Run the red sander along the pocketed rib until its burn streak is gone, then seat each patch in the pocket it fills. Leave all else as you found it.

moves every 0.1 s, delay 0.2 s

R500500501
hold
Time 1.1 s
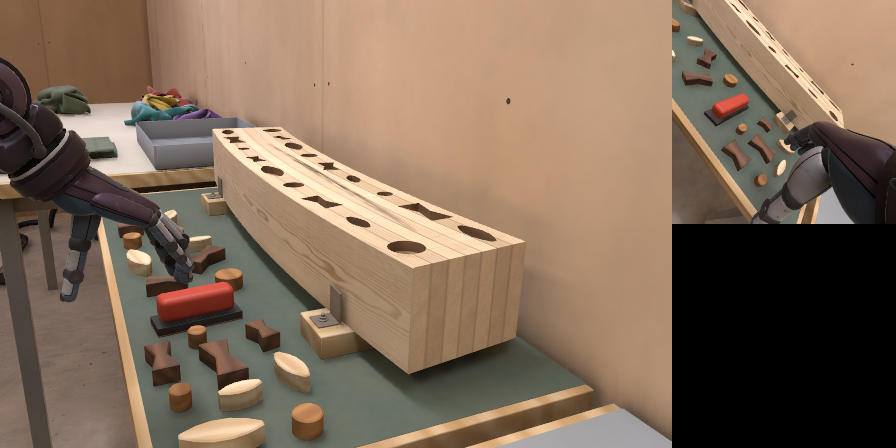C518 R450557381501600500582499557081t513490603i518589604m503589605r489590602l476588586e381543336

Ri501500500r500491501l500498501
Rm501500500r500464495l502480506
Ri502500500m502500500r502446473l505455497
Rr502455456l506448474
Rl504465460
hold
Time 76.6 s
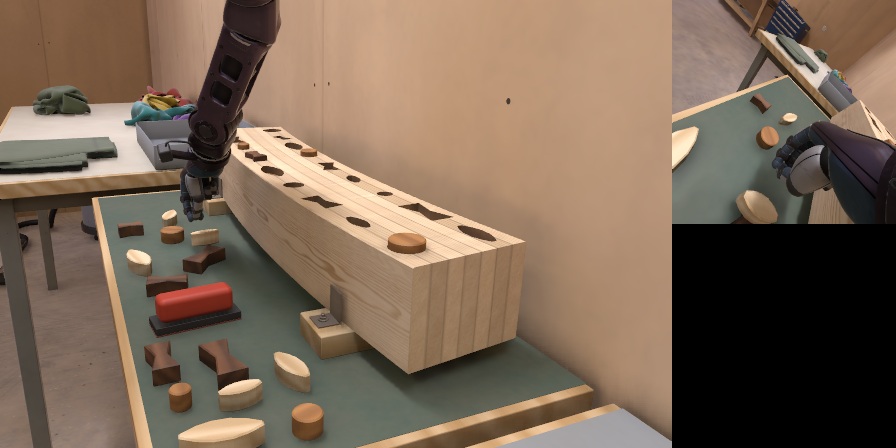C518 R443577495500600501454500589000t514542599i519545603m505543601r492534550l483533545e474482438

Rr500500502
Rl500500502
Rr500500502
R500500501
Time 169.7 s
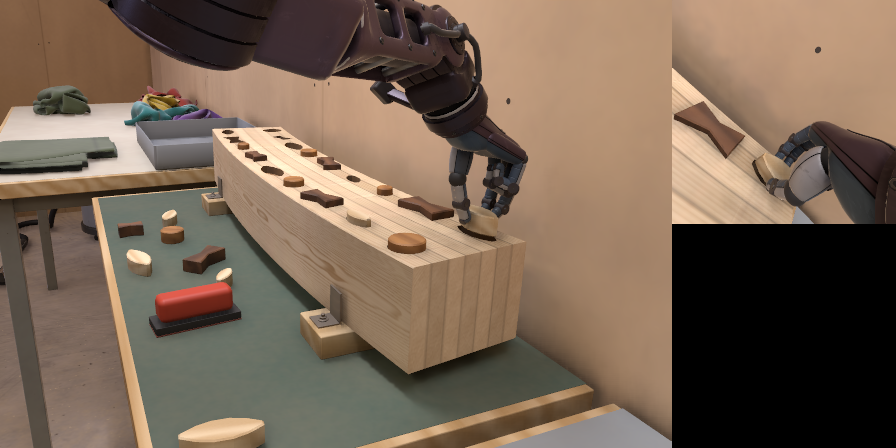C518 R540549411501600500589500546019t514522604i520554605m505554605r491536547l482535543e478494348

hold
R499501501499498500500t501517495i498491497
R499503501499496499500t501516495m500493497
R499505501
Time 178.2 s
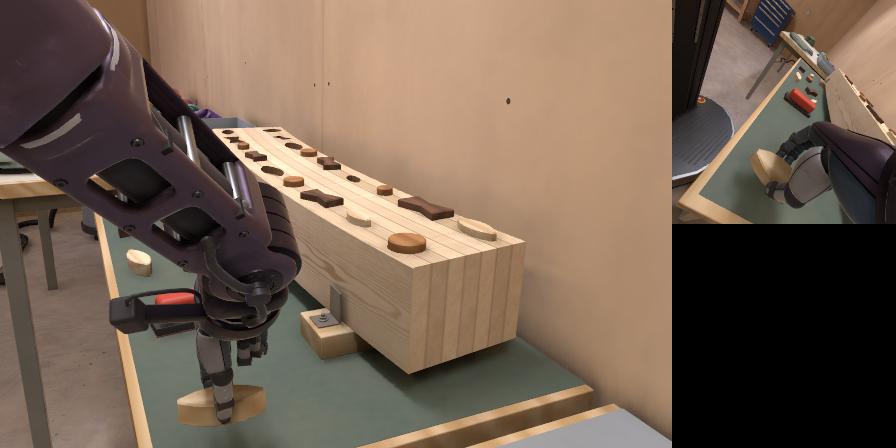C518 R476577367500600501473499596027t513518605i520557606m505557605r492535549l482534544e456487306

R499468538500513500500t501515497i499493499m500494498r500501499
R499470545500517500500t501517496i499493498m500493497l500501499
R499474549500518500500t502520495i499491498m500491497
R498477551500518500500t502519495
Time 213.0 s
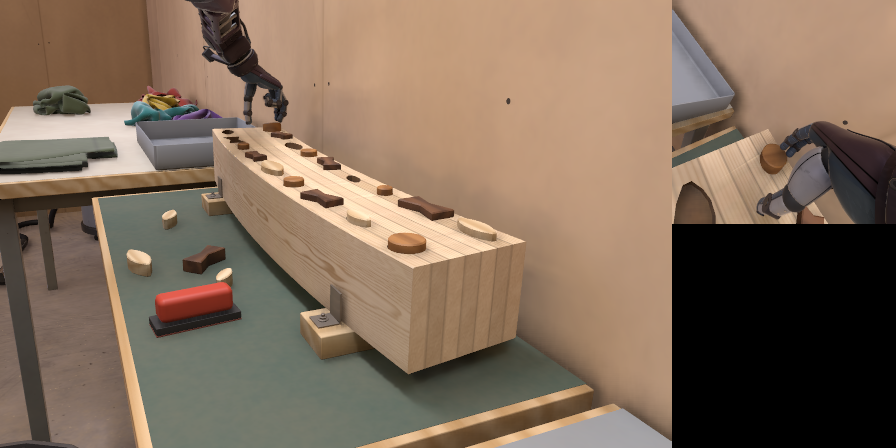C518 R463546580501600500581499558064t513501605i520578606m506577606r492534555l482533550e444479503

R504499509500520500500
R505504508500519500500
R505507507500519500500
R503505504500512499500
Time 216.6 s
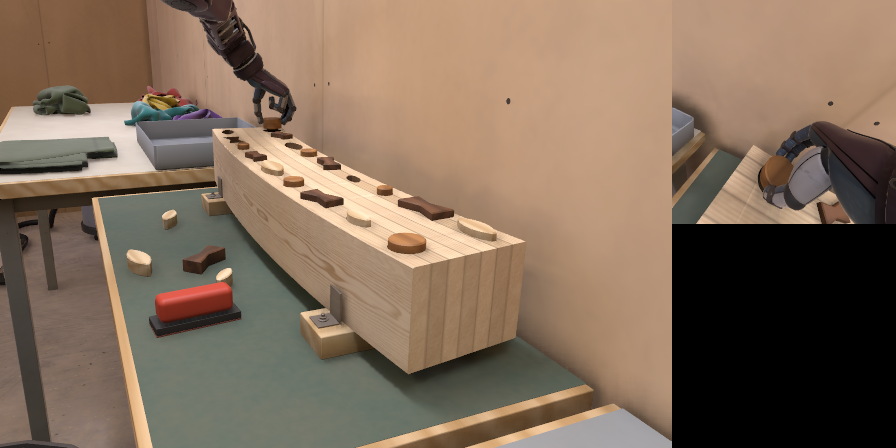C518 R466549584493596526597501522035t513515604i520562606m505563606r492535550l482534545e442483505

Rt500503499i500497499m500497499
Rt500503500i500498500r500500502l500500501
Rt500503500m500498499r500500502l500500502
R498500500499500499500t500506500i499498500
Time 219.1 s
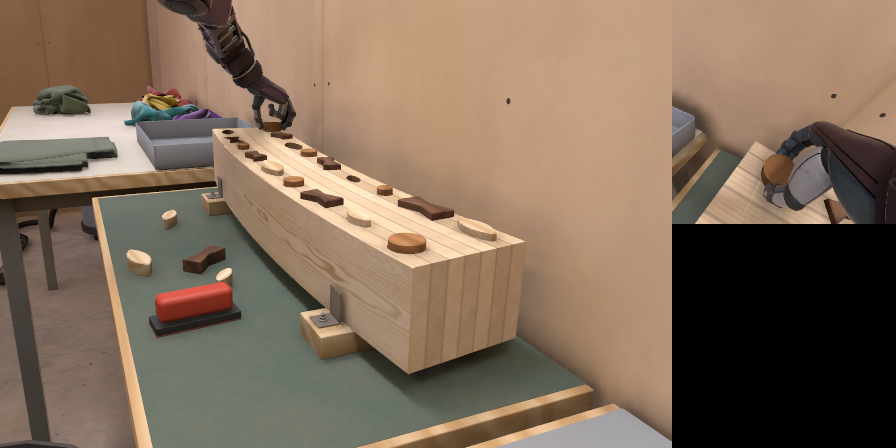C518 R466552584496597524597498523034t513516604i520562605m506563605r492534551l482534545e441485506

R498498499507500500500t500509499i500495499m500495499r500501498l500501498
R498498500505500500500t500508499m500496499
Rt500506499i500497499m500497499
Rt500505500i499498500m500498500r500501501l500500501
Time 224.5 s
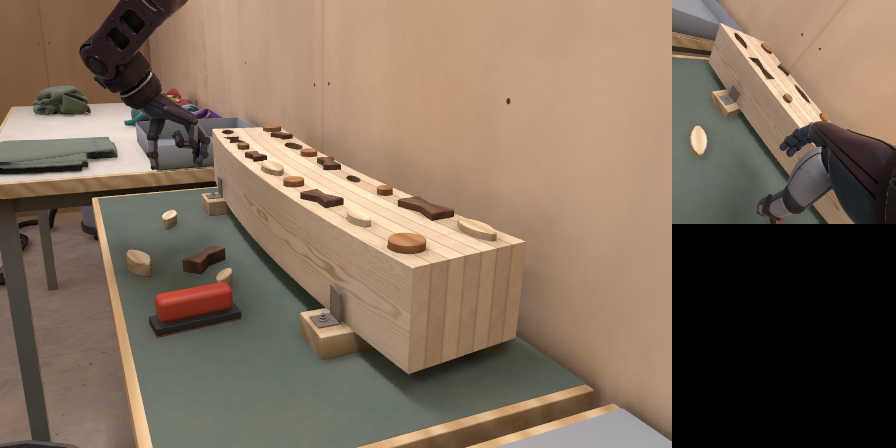C518 R433557495501600500582500557061t513502605i520576606m506576605r492534555l482533550e451475442

R486532460
R489533467500499500500e493518497
R491532474500499500500e493519498
R494528485
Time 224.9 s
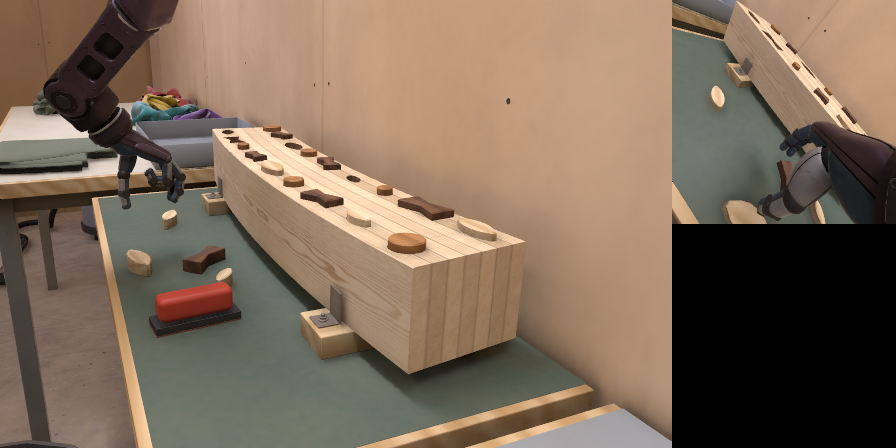C518 R426571476501600500581499559061t513502605i520576606m506576605r492534555l482533550e448481439

R496522493499499500500
R498514498
R499506500e497504497
R500501501
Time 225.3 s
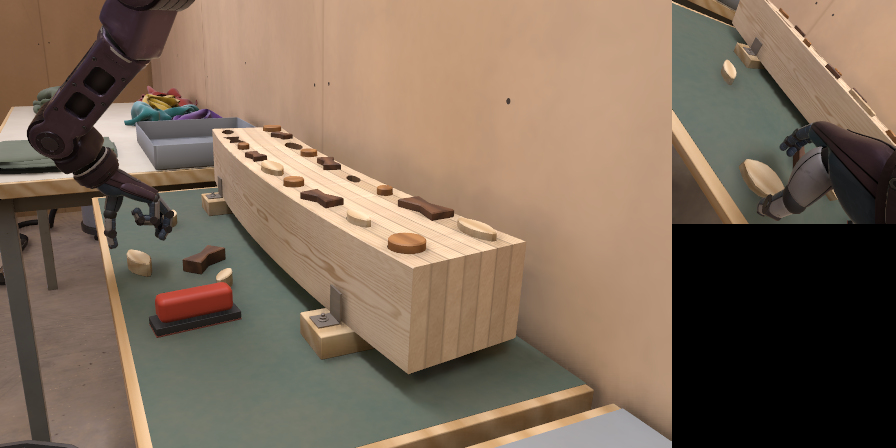C518 R424580472501600499580499560061t513502605i520576606m506576605r492534555l482533550e446487441

R500500500
hold
hold
hold
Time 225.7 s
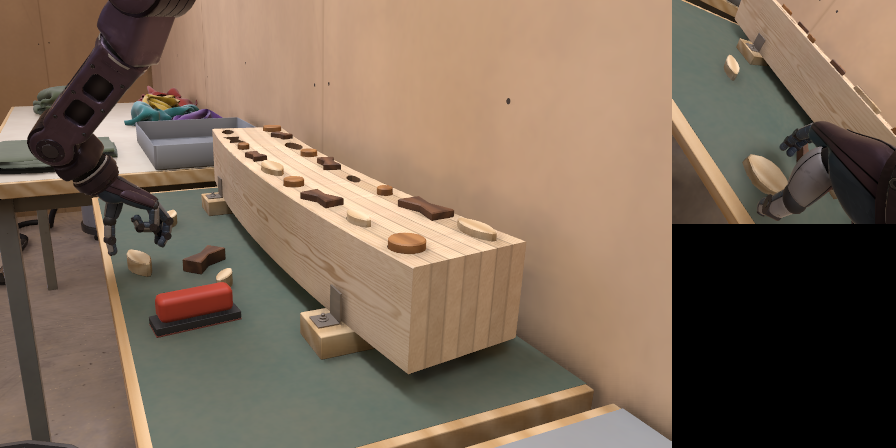C518 R424581471501600499580500560061t513502605i520576606m506576605r492534555l482533550e445488440

hold
hold
R500500502
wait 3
R499509501t500511500i500491500m500488500
R498517501501501501500
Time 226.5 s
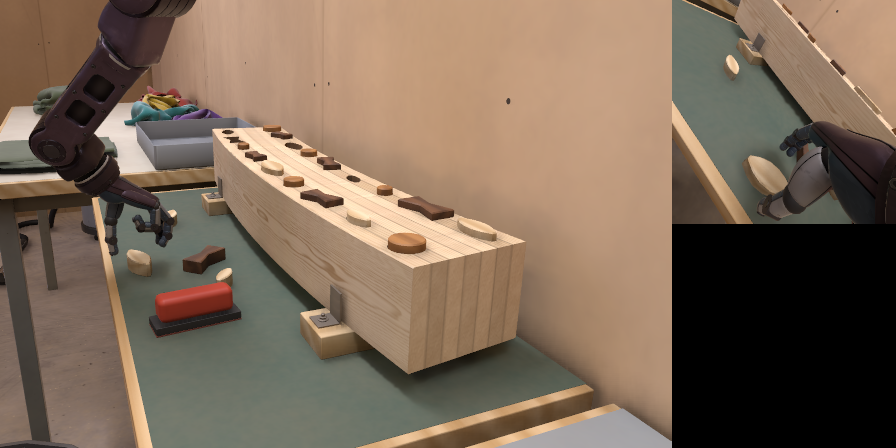C518 R424581472501600499580500560061t513502605i520576606m506576605r492534555l482533550e445488440

R498515501t500511500i500491500m500488500
R499508500500500500500t500510500i500489500m500489500
Rt500510500i500492500m500495500
Rt500503500i500493500m500495500
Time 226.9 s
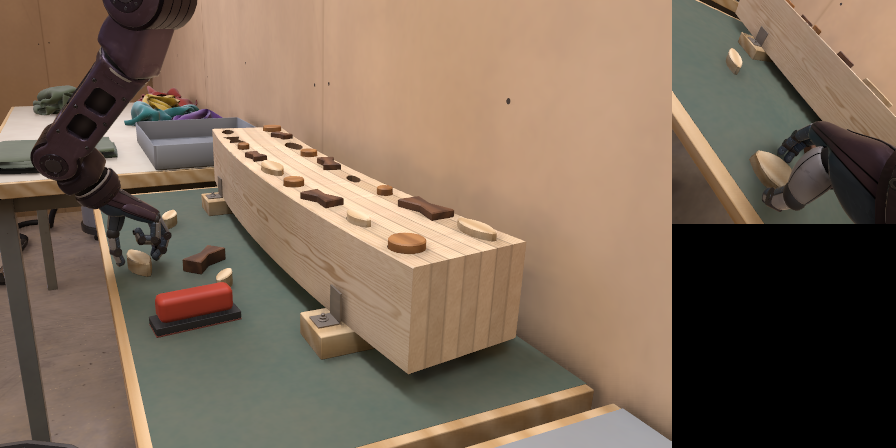C518 R424586472500600500580500560037t513514605i520565606m506562606r492534555l482533550e444492441

Ri500497499m500499499
R500499501t501510497i499492498m499492497r500500499l500500499
R500494501t502524492i499488496m499488495r500500497l501500498
R500488501t503532487i498485495m499485494
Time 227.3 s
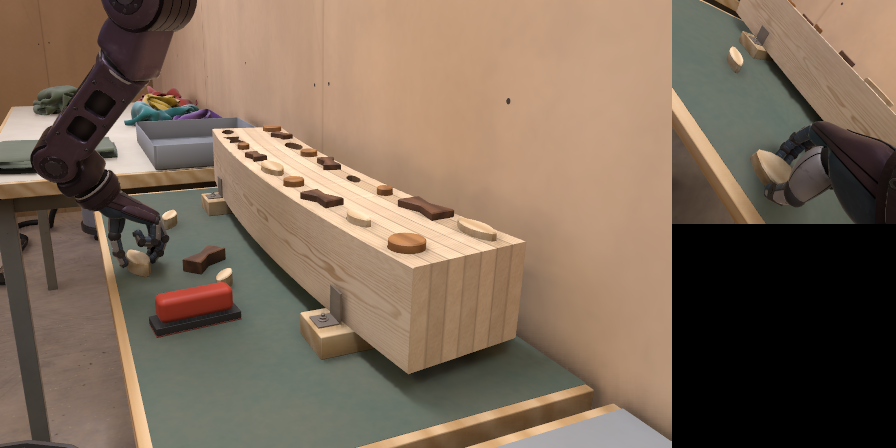C518 R424587472500600500580500560028t513517605i520558605m506558605r492534555l482533550e444492441

R499479500t503531488l501501498
R498474500i498484495m499485494r500500498l501500498
R498481500t502529489r500500498
Rt502525491i499486496m500487495r500500498l500500498
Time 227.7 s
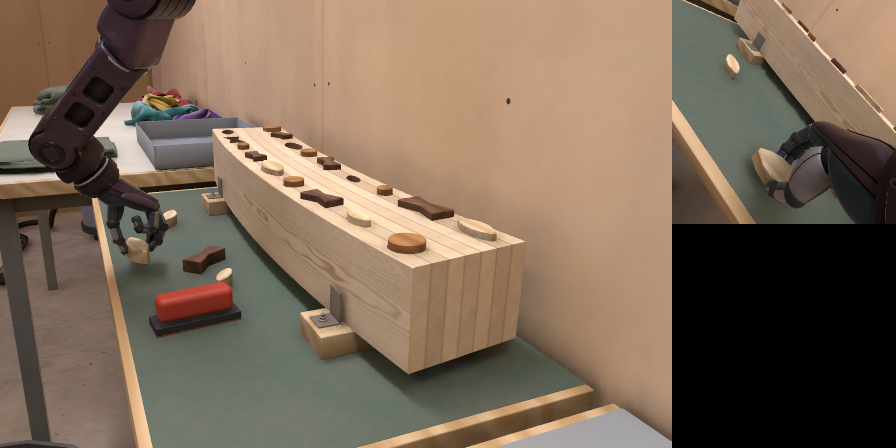C518 R424578472501600500580500560025t513520604i519558605m504557605r492534552l483533547e446486438

Rt501520494i499489497m501490497r500500498l500500498
Rt500515496i500491498m501492498r499500498
R500498501t499510498i500494499m500494499r499500498l500500498
R501487502t499508498i500495499m500495499r500501498
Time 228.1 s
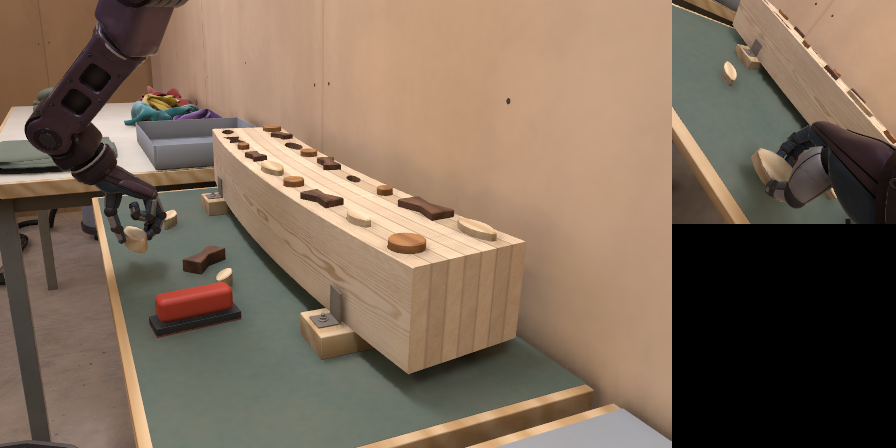C518 R424577472500600500580500560026t513519604i520558605m506558605r492534550l483533545e446485438

R503475504500501500500t500506499i499496500m500496499l500501499
R507466511500502500500t501508498i499496499m500495498r500501499
R513462519500503500500t501513498i499494499m499493498r499501499
R519462527500504500500t502517496i499492498m499492497l500501499
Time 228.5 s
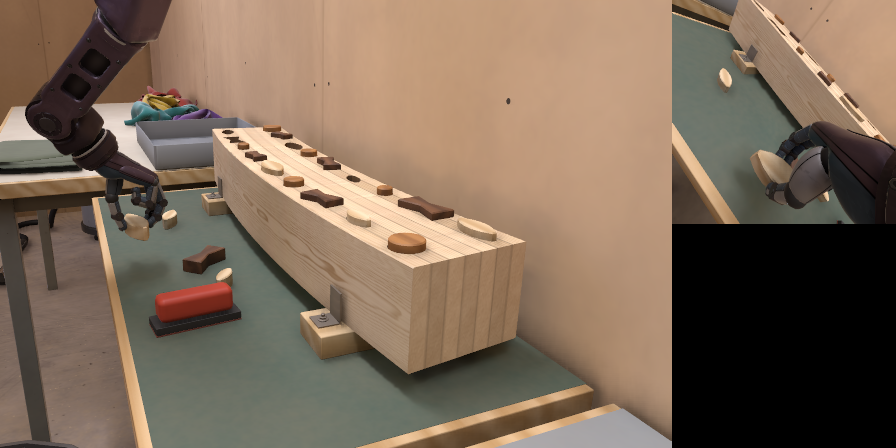C518 R426568473500600500581500559027t512518604i520558606m506558605r492535548l482534544e447478435

R523465533500505500500t502520495i499491498m499491497r500501499
R526470536500504500500
R529474538500504500500t501517496i499492498
R530477538500504499500t501516496m500492497
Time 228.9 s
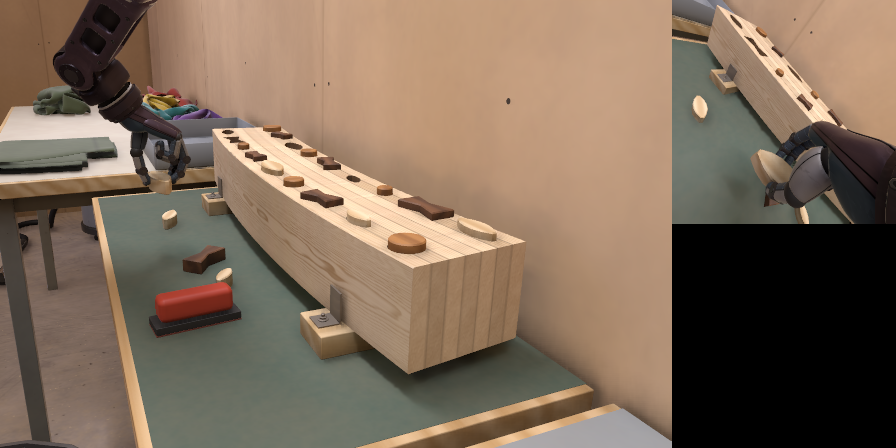C518 R437553487500600499585500553026t512519604i520557606m505557605r492536547l482535543e448468433

R531479539500505499500t501515496i499493498
R532483540500505500500t501514497m500493498
R533487541500504500500t501513497i499494498
R533490543500504500500e508506525
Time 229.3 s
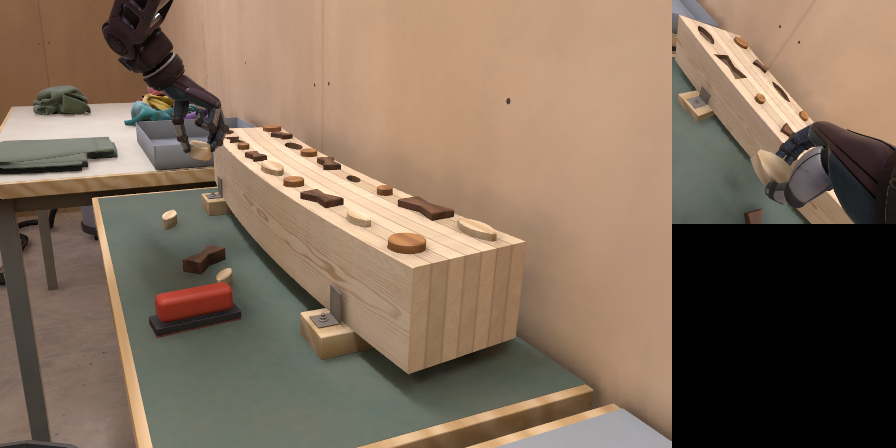C518 R449545501500600499588500548026t512519604i520557605m505557605r492536547l482535543e450468437

R534491544500504499500t501514497e508507530
R533493543500504499500t501515496i499493498m500492497e507508532
R532496542500505499500t501517496i499492498
R532499542501505499500
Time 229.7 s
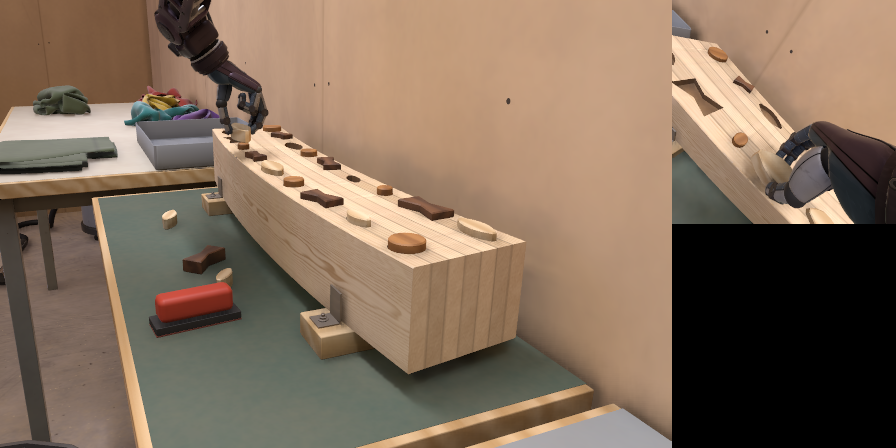C518 R465542521500600499591500542026t512519604i520557605m505557605r492536547l482535543e454471449

R531503540501504499500t502518495m500491497
R526508534500504499500
R521511527500503499500t502517495
R513513516500502499500
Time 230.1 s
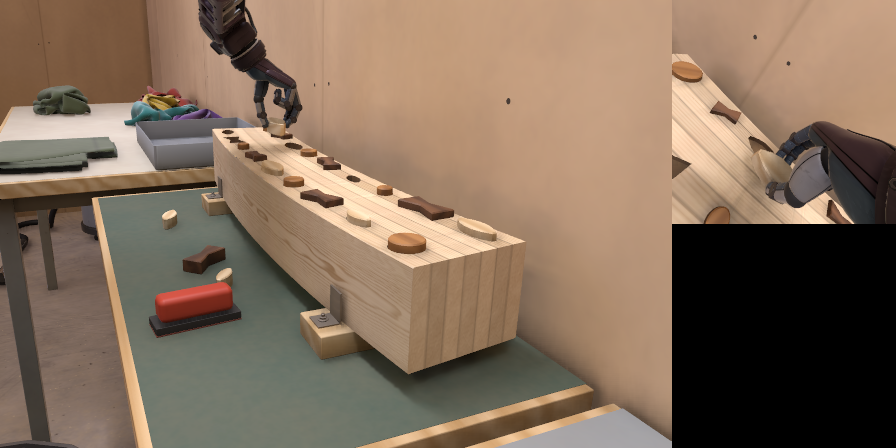C518 R476543535500600499593500537026t512519604i520557605m505557605r492536547l482535543e455476464

R507512508
R502509502
R500505499t501518495i499491498
Rt501519495m500490496
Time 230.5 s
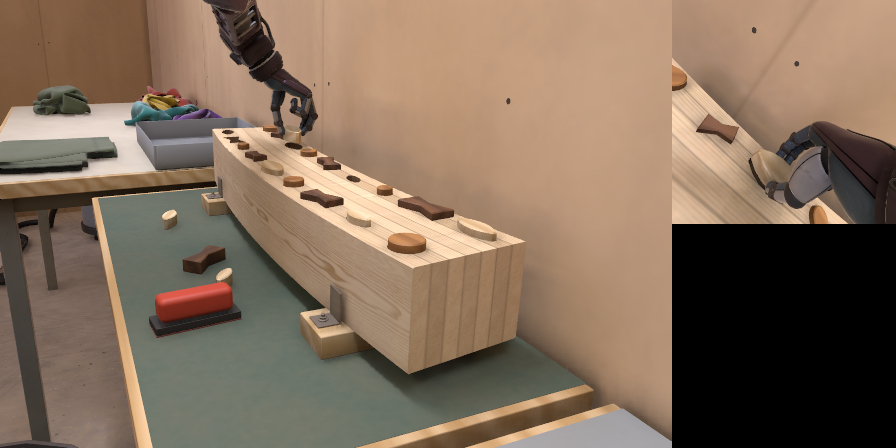C518 R481548540500600499594500535026t513519604i520557605m505557605r492536547l482535543e454479470

hold
R499500500t501518495
hold
Rt501516496i499492498m499492497
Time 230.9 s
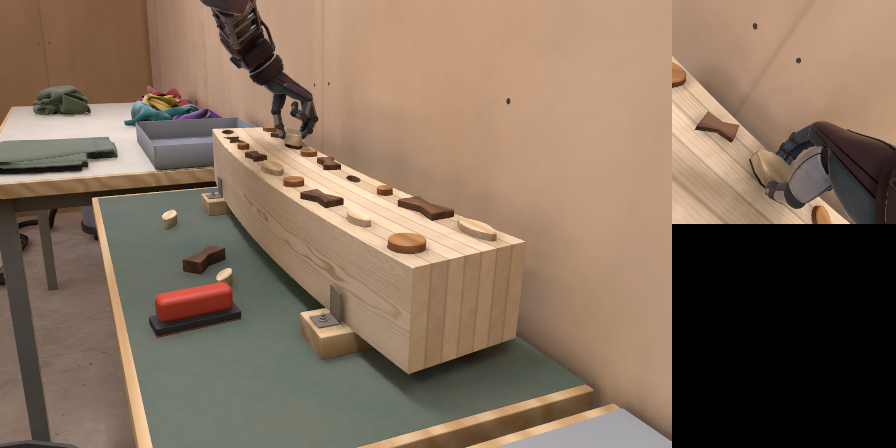C518 R481549540501600499594500535025t513519604i520557605m506557605r492536547l482535543e454479470

R499502499499501500500
R500504498498502500500
R500505499
R499505500
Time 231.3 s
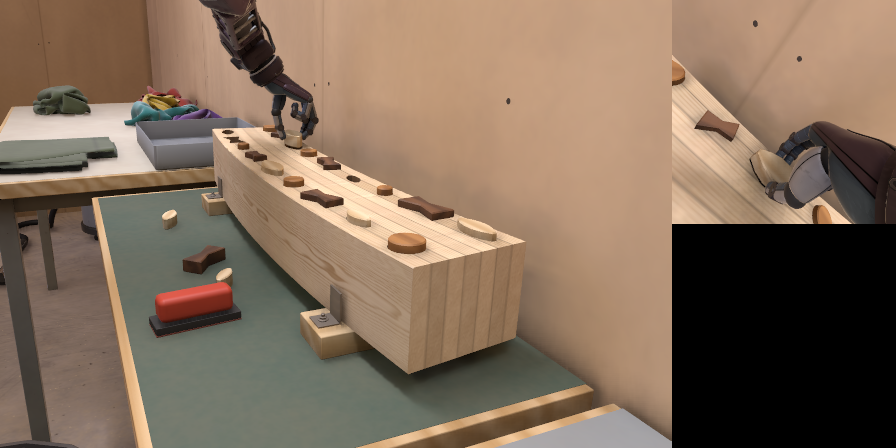C518 R481550539501600498594500534026t513519604i520557605m505557605r492536547l482535543e453480470

R499506500
R499506499
R499504499
R499503499t501518495i498492498m500492497
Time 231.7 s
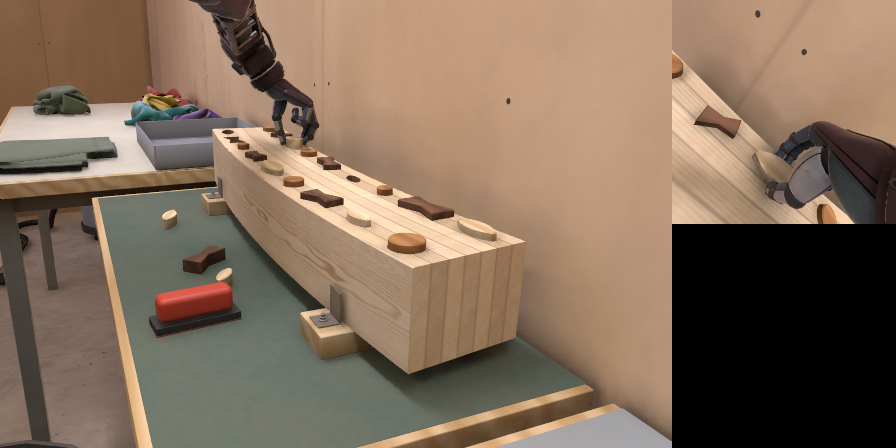C518 R481552540501600497594500534026t513519604i520557605m505557605r492536547l482535543e453481471

Rt501519495i498491498m500491497
hold
Rt501515497i499493499m499493498
Rt500505499i500498499m500498499
R499502498t500499500i500501500m500501500
R499500498t500497500i500504500m500503500
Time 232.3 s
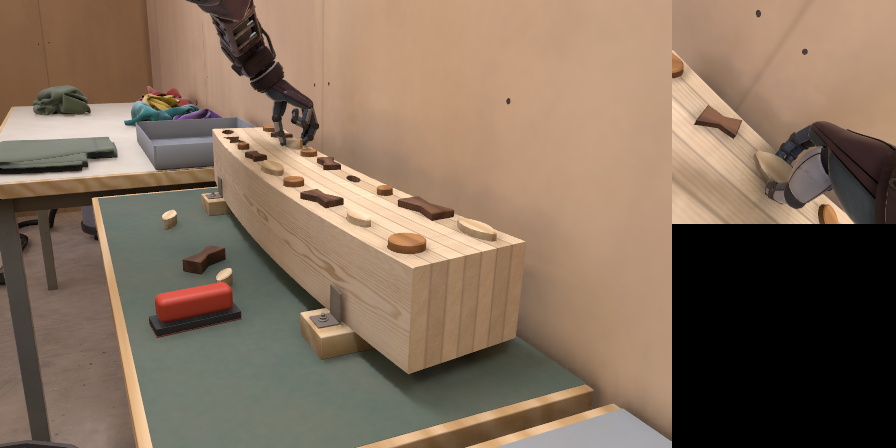C518 R481552540501600498594500534026t513518604i520557605m505557605r492536547l482535543e453481471

R499497498t500495500i500506500m500505500e501496499
R499492499t500492500i500511500m500511500r500500503l500500502e502493499
R498487499t500495500m500508500r500499503l500499503
R494486495i500505500r500498506l500498505
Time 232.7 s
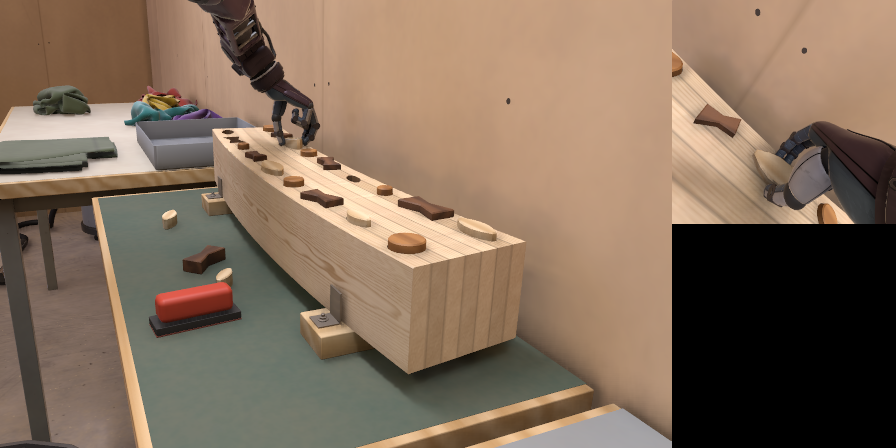C518 R481551539501600497594500534034t513514604i520561605m506561605r492536547l482535543e453480471

R490488490r500499504
R487492485501500500500l500500503
R486497481502500500500r500500502l501500501
R490504487l501500501
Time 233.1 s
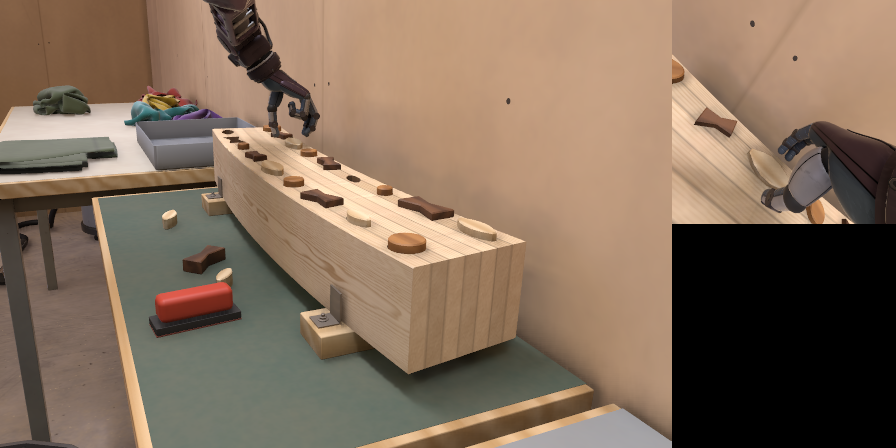C518 R479546536501600498594500534045t513510604i520568605m506567605r492534553l482533548e454477466

R495508495r500500502l500500501
R498510501l500500501
R499508502r500500501l500500501
R499505501
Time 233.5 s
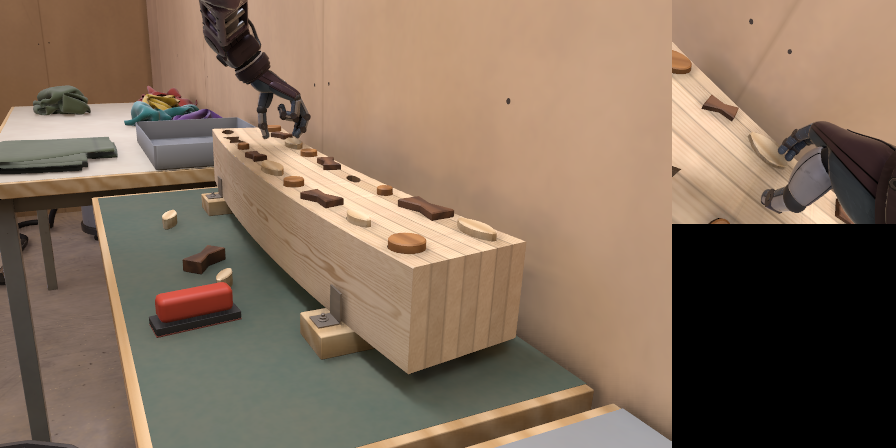C518 R475549532501600499594500534045t513510604i520568605m506567605r492534555l482533549e454478463

hold
hold
Rm500500501
R499500499t500498500i500502501m499503501
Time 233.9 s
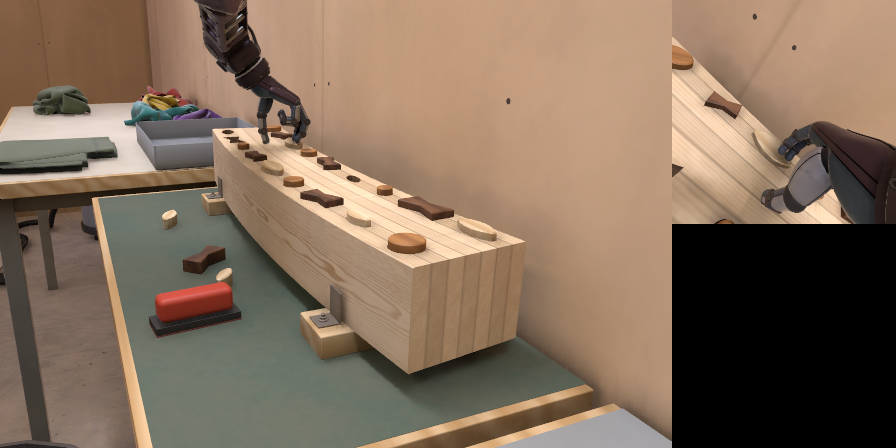C518 R475550532501600500594499534045t513510604i520568605m506568605r492534555l482533550e454479463

R498492491499501501500i500503501
R496483482499502501500m499504500
R493476470500504500500i500501500m500501500
R490473459500506500500i500500499
R490473452500508500500
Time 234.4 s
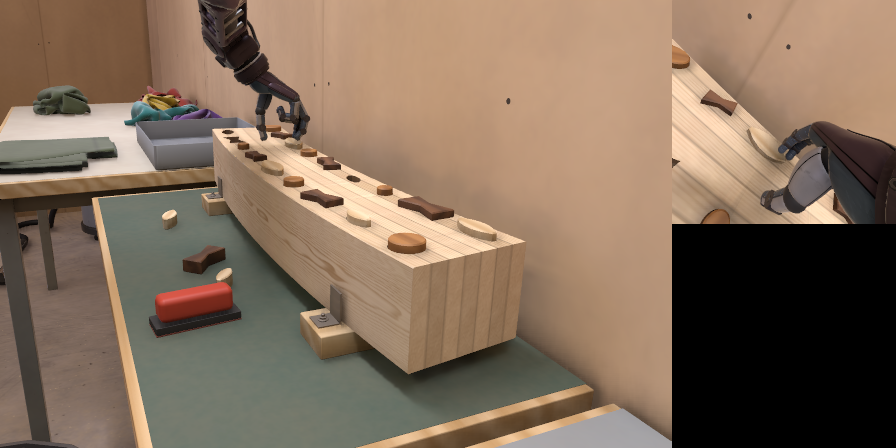C518 R475545528501600499595500532049t513509604i520571606m505571605r492534555l482533550e454475456

R491476449500508500500
R491482446499508500500
R489487445499508501500
R488491444499508501500
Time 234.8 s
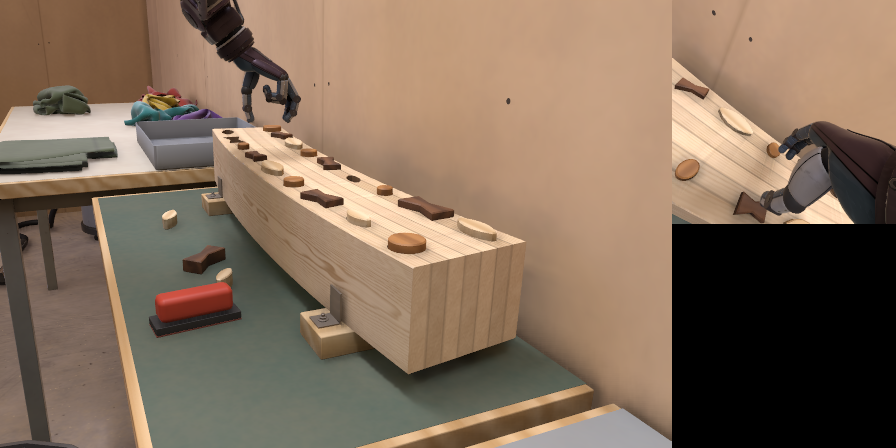C518 R471535508501600499598499522049t513508604i520570605m505571606r492534555l482533550e451465438

R488495443500508500500
R488505443500509500500e479477466
R489515445500509501500e481482474
R491526452499508501500e488491483
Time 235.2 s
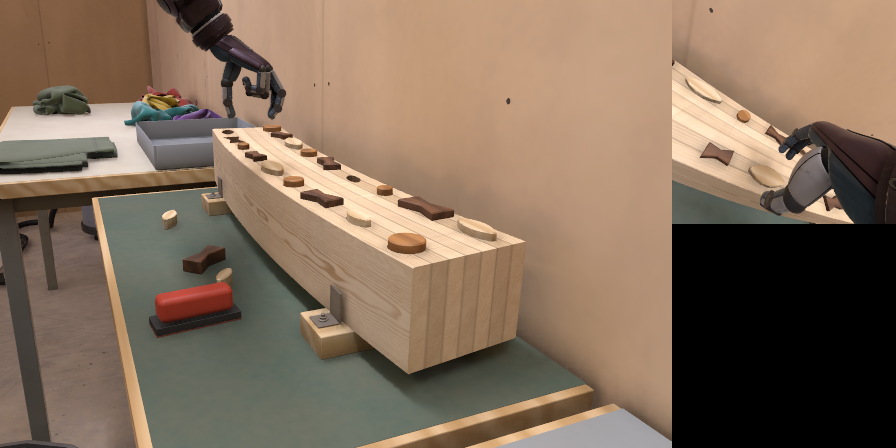C518 R465533481501600499600499508049t513508604i520570605m505571606r492534555l482533550e443453423

R493534458499508500500e497499496
R494543467499508500500
R494549473499508500500
R494552479500508500500
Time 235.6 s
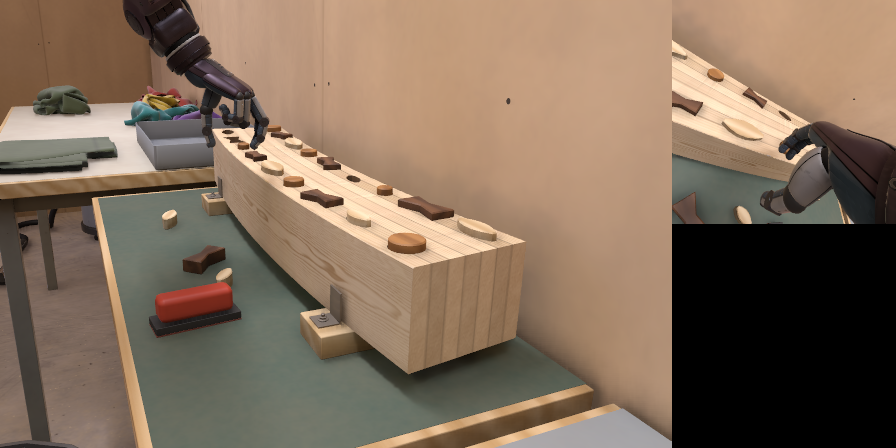C518 R462544464500600499600499498049t513508604i520571605m505571606r492534555l482533550e441453420

R494552484500508500500
R495551489500508500500
R497546495499507500500
R498537499499505500500
